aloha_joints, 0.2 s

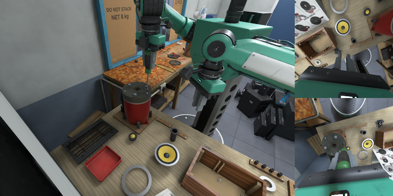R joints 118 9 -102 82 118 -88 48, 576 48 372, 0 0 -100, -36 93 0, 29. L joints 99 59 -84 116 -80 100 -134, 502 284 297, 0 0 -100, -22 -98 0, 15. Torso joints 604. Base. Camera 837 516 602, -39 -69 -61, -88 46 4
[1.726, 1.029, -1.470, 2.032, -1.396, 1.742, -2.342, 0.14, 2.059, 0.158, -1.773, 1.429, 2.058, -1.530, 0.841, 0.26, 0.604, 0.000, 0.000, 0.000]

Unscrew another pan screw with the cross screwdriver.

[1.725, 1.030, -1.470, 2.032, -1.397, 1.740, -2.343, 0.14, 2.104, 0.142, -1.839, 1.425, 2.117, -1.487, 1.262, 0.00, 0.605, 0.000, 0.000, 0.000]
